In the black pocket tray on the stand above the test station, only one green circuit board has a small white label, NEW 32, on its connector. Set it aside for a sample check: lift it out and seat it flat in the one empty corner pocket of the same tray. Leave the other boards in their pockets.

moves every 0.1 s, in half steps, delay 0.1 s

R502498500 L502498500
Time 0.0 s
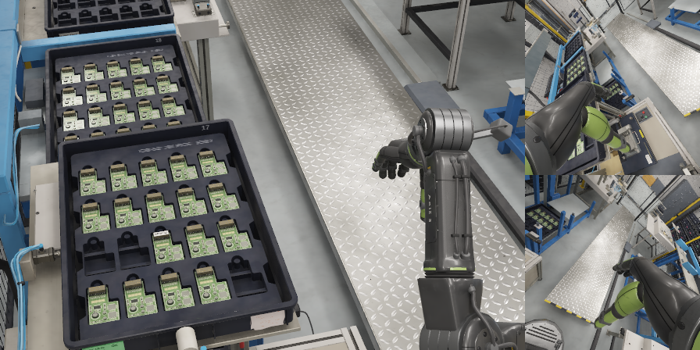C538 R661707529500600500477500597096t515488623i521606624m504606625r487607622l472604602e743674511 L561699488500600500523500403096t515512623i521394624m504394625r487393622l472396602e567703411

R502494500 L502492500
R504480499e498482500 L504478499e500482500
R504464499e498464500 L504462499e500466500
R502450502e498454498 L504450501e500454500
R502448502e495454497 L502448502e502452502
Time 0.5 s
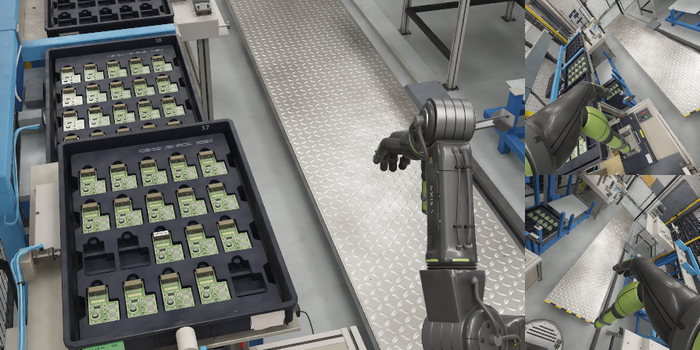C538 R661702529500600500477500597096t515488623i521606624m504606625r487607622l472604602e743670510 L561694488500600500523500403096t515512623i521394624m504394625r487393622l472396602e567698411

R502452500e496456499 L502452500e500456502
R502458498e498458500 L502456500e498460500
R502464500e500458502 L502462500e496466499
R504480499e500470502 L504478499e494480499
hold
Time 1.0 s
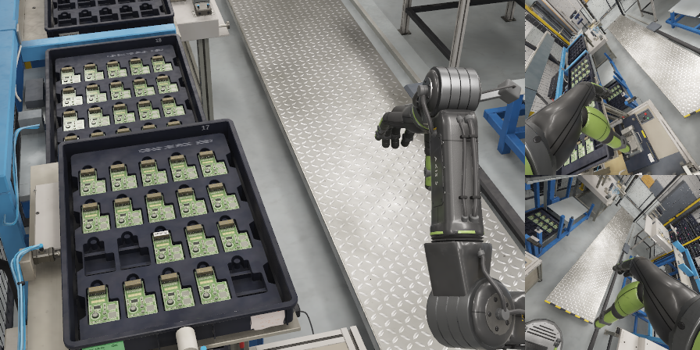C538 R661690529500600500477500597096t515488623i521606624m504606625r487607622l472604602e742659510 L561682488500600500523500403096t515512623i521394624m504394625r487393622l472396602e567686411

hold
hold
hold
hold
Lm500502500
Li498500500m500519499r500511501l500502501
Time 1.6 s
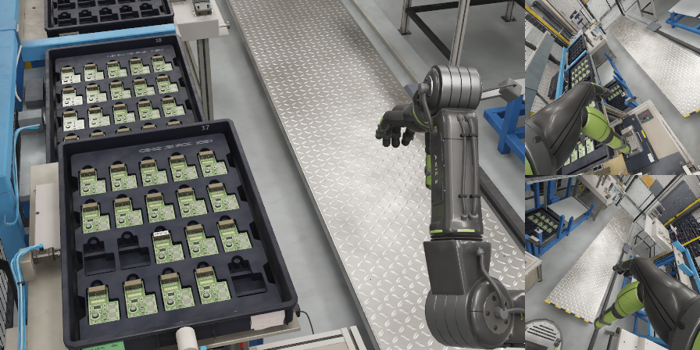C538 R661691529500600500477500597096t515488623i521606624m504606625r487607622l472604602e743657510 L561683488500600500523500403096t515512623i521394624m504394625r487393622l472396602e567686411

Li496500500m500544485r500542494l502524507
Li495500500m501556462r502564467l506554496
Lm502543456r503553448l507562468
Li498500500m502519467r502525453l504539454
Lm501504486r501504475l501512464
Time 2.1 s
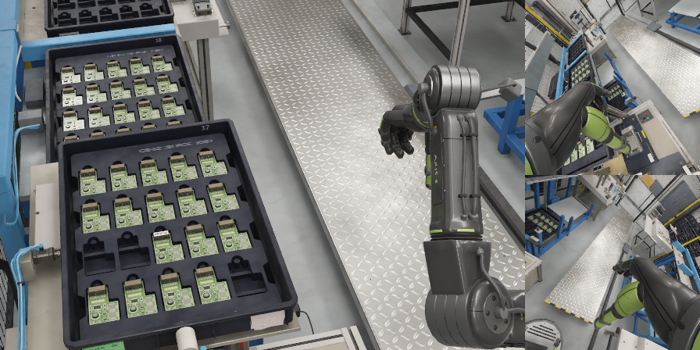C538 R661691529500600500477500597096t515488623i521606624m504606625r487607622l472604602e743657510 L561682488500600500523500403077t515512623i517395624m505446601r488448604l476435606e567686411

Lm501501494l501500485
Lm500500496r500500497l501500497
L500498500l501501497
L496502501500500502500t500499500i500501500m500500498l500500497
L486506502499500506500t500496501i500504501
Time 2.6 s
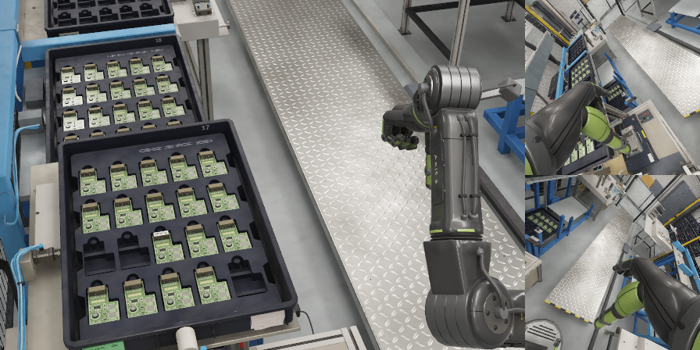C538 R661691529500600500477500597096t515488623i521606624m504606625r487607622l472604602e743657510 L561682488500600500523500403072t515512623i516395624m506456576r490460567l479461563e567686411

L476510504499500508500t500488503i500511503m500500497r500499498l501500497
L467514507500500510500t500498501i500502501m500500499r500499500l500500499
L459518511498498512500t500499500i499500500
L454522514498498514500t500499500i500502500r500500501
L450526514499500516500t500491502i500510502m500500499r500500498l500500499
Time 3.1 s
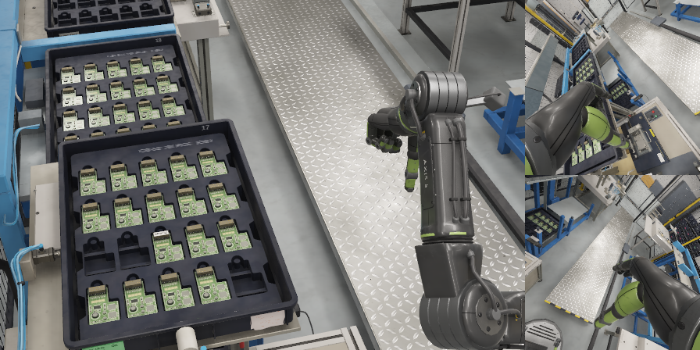C538 R661691529500600500477500597096t515488623i521606624m504606625r487607622l472604602e743657510 L553686490492600499524501403063t515507625i516400626m506456573r490459566l479461559e565688412

L446530515497500519500t500496501i500504501m500500501r500501500l501500500
L440532516497498521500t500481502i500517502m500500499r500500498l501499499
L436534516498498523500t500502498i500499498m500500501r500500501l500500501
L432534517500500524500t500502498i500498498l500500501
L430534517500500522500t500506499i500494499l500500501
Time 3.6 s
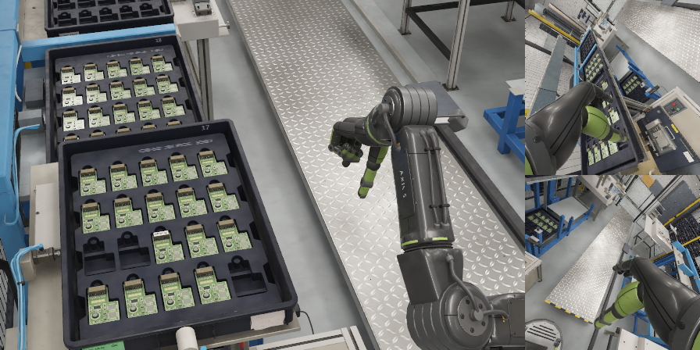C538 R661691529500600500477500597096t515488623i521606624m504606625r487607622l472604602e743657510 L536695495476597497524503403042t515493627i515415628m506456573r490460565l479461559e562693414

L430534519498498523500t500484500i500515500m500500498r500500498l501500498
L428534520498498525500t500497500i500504500m500500501r500500501l501500500
L428536520498498525500t500494499m500500501r500500501
L428534518498498523500t500503499i500500499r500500501l500500501
L428528516498500523500t500499499i500502499
